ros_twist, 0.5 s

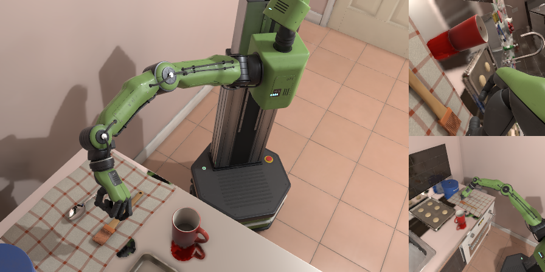R 538 -658 985, 38 -38 -85, 71 70 0, 18, tips 17 24 106, 17 70 108, 6 43 75, -10 40 66. Camera 1118 -610 2000, -61 21 -76, 22 97 9

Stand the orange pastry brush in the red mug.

twist: {linear: {x: -0.002, y: 0.002, z: -0.019}, angular: {x: 0.01, y: 0.01, z: 0.00}}
gripper: {position: 0.018}
thumb: {thumb_x: 0.000, thumb_y: 0.000, thumb_z: 0.000}
index: {index_x: 0.000, index_y: 0.000, index_z: 0.000}
middle: {middle_x: 0.000, middle_y: 0.000, middle_z: 0.000}
ring: {ring_x: 0.000, ring_y: 0.000, ring_z: 0.000}
